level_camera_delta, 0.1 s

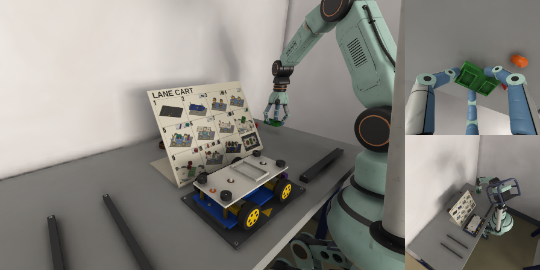R 367 301 959, 0 100 1, -61 0 79, 52, tips 0 -35 147, 30 16 147, -29 16 148. Base. Camera 360, 0 37 93, 100 0 0

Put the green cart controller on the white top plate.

R489491440499499500485t500507498i486494495m515494495 B500500500
